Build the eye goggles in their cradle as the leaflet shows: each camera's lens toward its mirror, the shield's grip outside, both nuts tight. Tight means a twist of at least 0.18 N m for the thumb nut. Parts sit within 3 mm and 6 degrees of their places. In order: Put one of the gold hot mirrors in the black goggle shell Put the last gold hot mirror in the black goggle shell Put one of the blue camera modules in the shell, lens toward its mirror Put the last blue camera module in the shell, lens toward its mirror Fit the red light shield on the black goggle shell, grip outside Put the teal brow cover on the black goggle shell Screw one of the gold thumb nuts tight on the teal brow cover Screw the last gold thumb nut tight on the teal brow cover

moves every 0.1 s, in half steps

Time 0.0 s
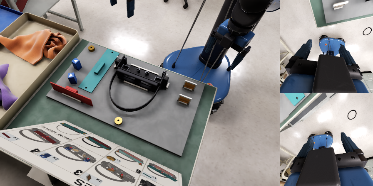C560 R483633425500600500430500571094e540589478 L573633361500600500430500571094e629598413

hold
B501499500
B504498502
B508496503
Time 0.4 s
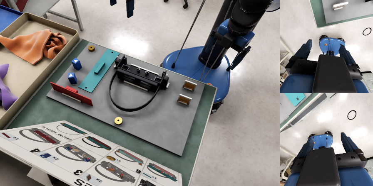C560 R482632424500600500430500571094e539589478 L573632361500600500430500571094e628598413

B511494505
B515492506
B518490507
B521488509
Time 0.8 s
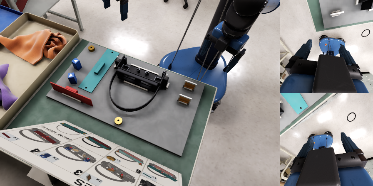C560 R475632419500600500428500570094e533589474 L568633357500600500428500570094e623598411

B524486511
B527485511
B529484512
B531483513
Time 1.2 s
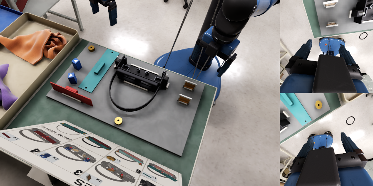C560 R465632410500600500426500567094e520589467 L559633352500600500426500567094e613598408

B533482513
B534482514
R500500500 B534481515
B534481514
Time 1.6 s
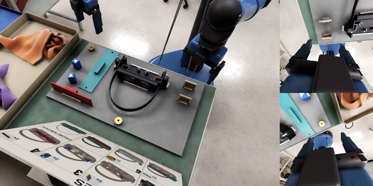C560 R451633397500600500423500564094e505589458 L548633344500600500423500564094e600598402

B535481514
B534482514
B533482514
B532483513
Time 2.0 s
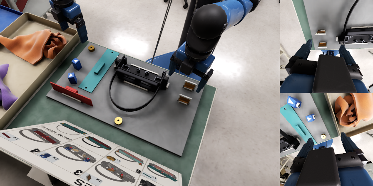C560 R440633387500600500421500561094e490589448 L539633336500600500421500561094e587598396

B531483513
B528484512
L501498502 B525486511
B523488509
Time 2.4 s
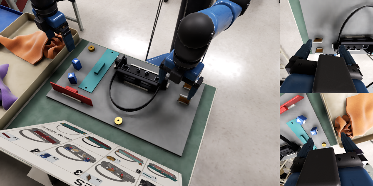C560 R430633376500600500418500558094e478589439 L531633329500600500418500558094e576598391

B520489508
B517490507
B513492506
B510495504
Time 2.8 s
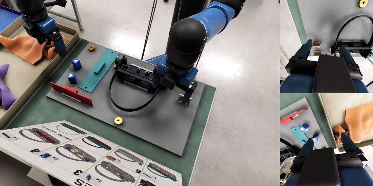C560 R424633368500600500417500556094e470589433 L526633324500600500417500556094e570598387

B506497502
hold
hold
hold
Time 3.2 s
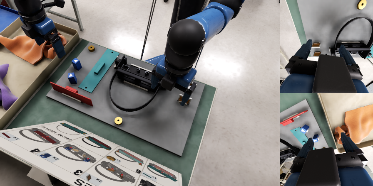C560 R423633368500600500417500556094e469589432 L525633324500600500417500556094e569598386

hold
hold
hold
R503502495500496500500 L503502500500506500500
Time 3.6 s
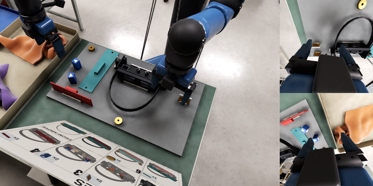C560 R423633368500600500417500556094e469589432 L525633324500600500417500556094e569598386

R510504490500488500500 L507502502500514500500
R518508483500480500500 L511504504500522500500
R523512477500472500500 L514506504500530500500
R524514473500468500500 L517508505500536500500
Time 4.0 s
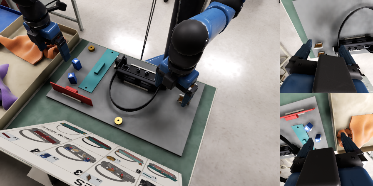C560 R428635363500600500408500540094e470588430 L528634325500600500430500571094e570598388

R526514472500468500500 L517508505500538500500
R526514472500466500500 L514508504500536500500
R526514472498466501500 L514506504500536500500
R527514473500466500500 L515506506500536500500
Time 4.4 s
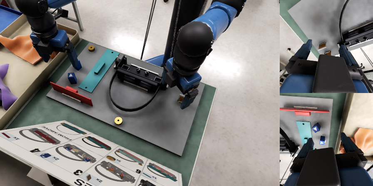C560 R433638357500600500401500515094e472587427 L531636326500600500453500588094e572599390

R526514474500468500500 L517508505500536500500
R523512474499470498500 L517508505500536500500
R520510477499474498460 L515508506500536500500
R516508482500480500460 L515508506500536500500
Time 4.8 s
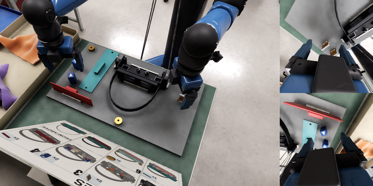C560 R438641352500600500400500493094e473585424 L534638327500600500479500598094e574600392

R513508487498484501460 L515508506500536500500
R509504493498490501500 L515508506500536500500
R506502495500494500460 L517508505500536500500
R503500498500496500464 L517508505500536500500
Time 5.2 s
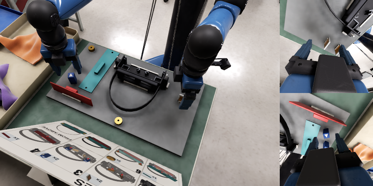C560 R440642350500600500401500486059e474585422 L537639328500600500504500600094e576601394

L515508506500536500500
R500500500 L514506504500534500500
L512506503499530498460
L511506504499526498460
